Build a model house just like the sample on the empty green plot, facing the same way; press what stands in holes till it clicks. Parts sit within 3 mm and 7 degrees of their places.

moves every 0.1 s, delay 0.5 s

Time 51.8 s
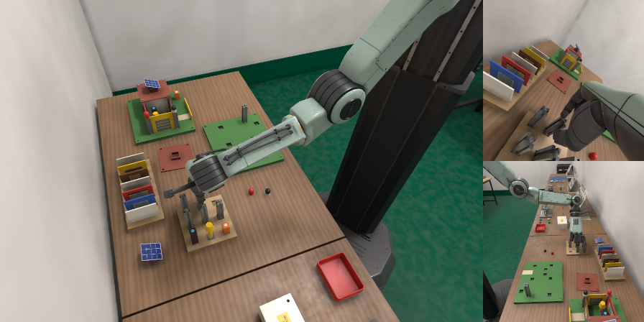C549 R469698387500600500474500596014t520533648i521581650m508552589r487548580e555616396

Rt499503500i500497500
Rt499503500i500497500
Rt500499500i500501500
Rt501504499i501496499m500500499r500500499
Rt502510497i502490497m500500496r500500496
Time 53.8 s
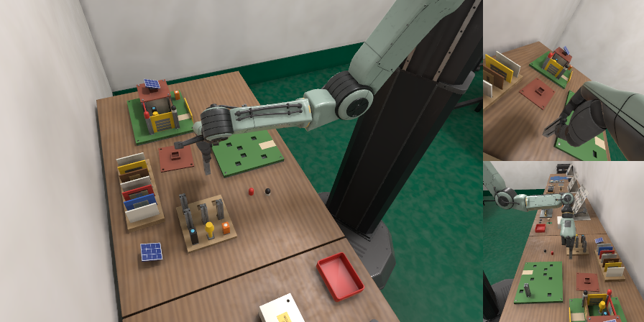C549 R474688422500600499473501596002t520542648i521573650m508554577r487550568e571628415

R507501552502500500500
R507503549
R506503545
R505504540
R503507528
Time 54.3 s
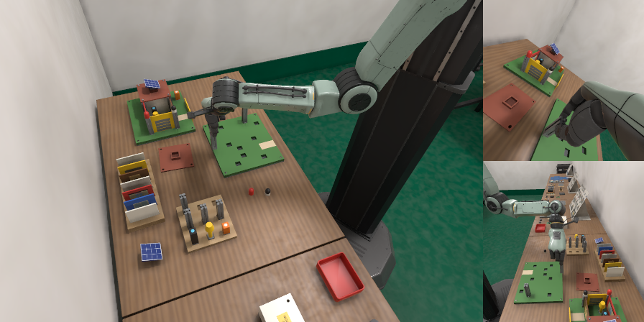C549 R478689452500600500472500596002t519542648i521573650m508554576r487551567e577631425

R502509516
R501506506
Rt501510497i501489497m500500499r500501500
Rt501506498i500494498
R500500500t501504499i500495499
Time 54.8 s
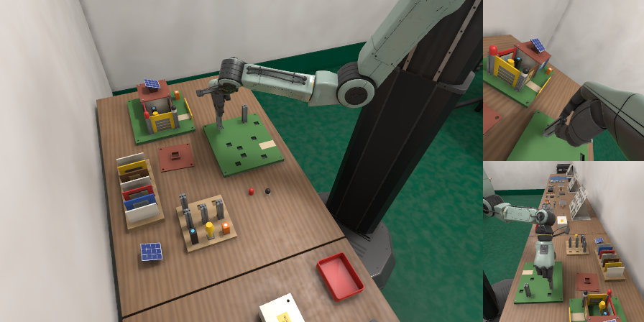C549 R482691478500600501472500596002t519542648i521573650m508554576r487551567e578632431

Rm500500501
hold
Rt501506498i501494498r500500501
hold
R500500500500499501500
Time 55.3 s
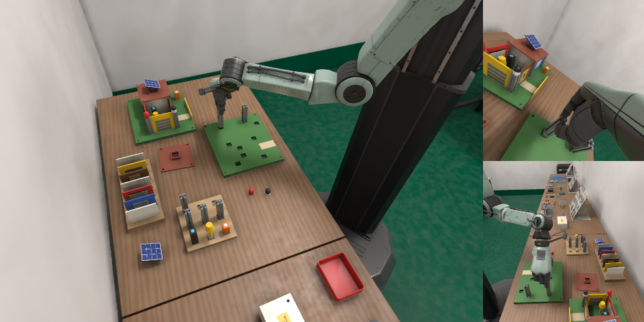C549 R482693479500600501472499596003t519541648i521574650m508554575r487552567e578632432

R500501499501498502500
R501503499502498502500
R501504499
R501505500500500501500
R500505500
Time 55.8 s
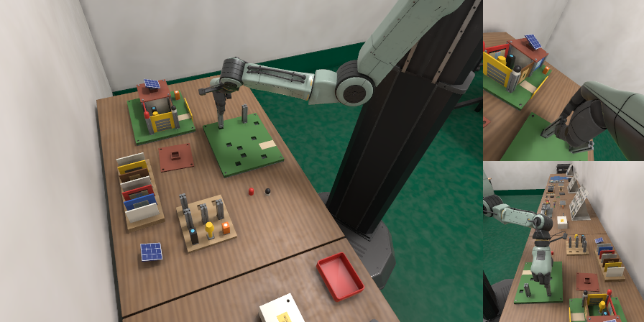C549 R482693479500600501472499596003t520541648i521574650m508554576r486552568e579632432

R500505500
hold
hold
hold
R501503500
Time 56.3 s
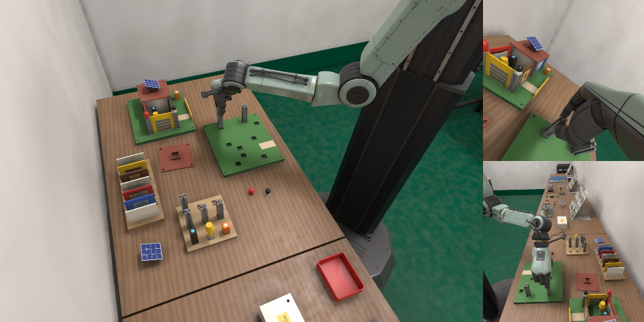C549 R482695479497600503470496595003t520541648i521574650m508554576r486552568e580632431

R501507500
R500508500
R500506500
Rt500507499i501493499
R500504500t500509498i501492498
Rt500510498i501490498r500500499
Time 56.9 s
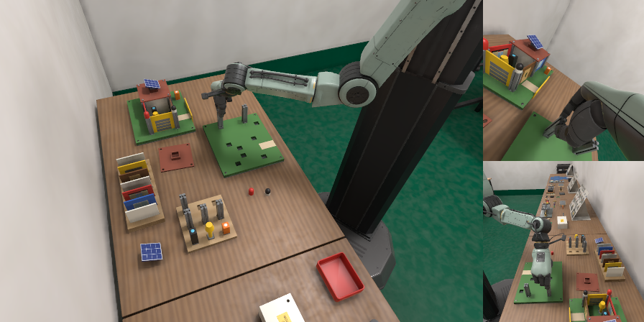C549 R482697479497600503470496595003t520541648i521574650m508554576r486552568e580632431

Rt501512497i502489497
R500503500t502514496i502487496m500500499
R500500500t502515495i502486495
R500497500
hold
hold
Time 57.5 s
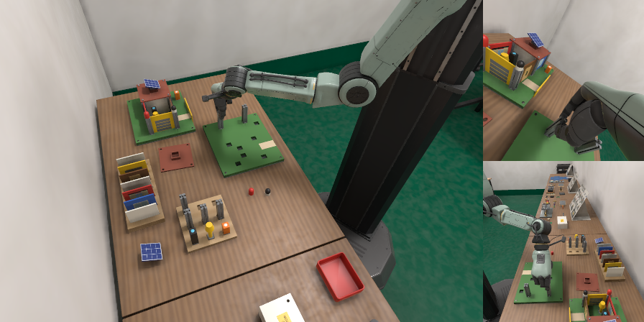C549 R482698479497600503470496595003t519542648i521573650m508554576r486552568e580632431

Rt501511497i502490497
Rt500504499i500497499
Rt500499500i500501500
hold
hold
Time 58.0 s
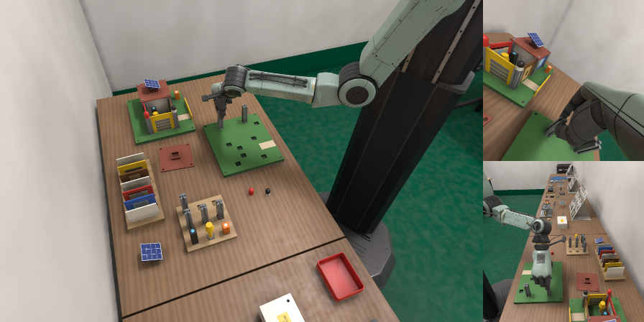C549 R482698479497600503470497595003t519542648i521573650m508554575r487552567e580632431

R501499500t500500499i500501500
Rt500498500i499503500
Rt500493500i499506500m500499503r500499503
Ri499504500m500499505r500499506
Rm500497507r500499506
R500499500m500500508r500499507
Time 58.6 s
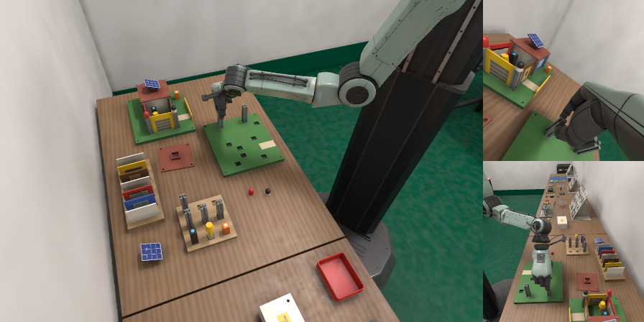C549 R482697479497600503470496595006t519539648i521575650m508554575r487552567e580632431

R500491500r500499506
R500481498m500500503r500498505
R501473488m500500503
R501471476
R501478462m500501503
